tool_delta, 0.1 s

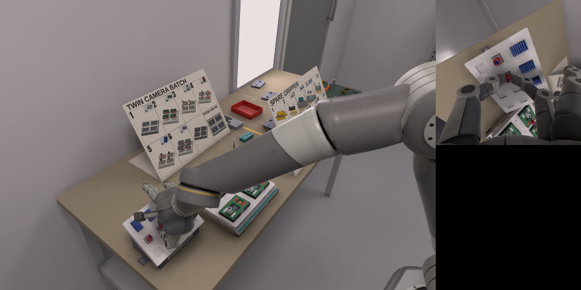R -146 638 514, -40 85 34, -25 -46 85, 9, tips 0 -18 175, 30 113 166, 0 15 177, -30 113 166. Base. Camera 739, 0 59 81, 100 0 0

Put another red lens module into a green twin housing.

R500500497500500500491t500507497i500492505m500488495r500492505 B500500500
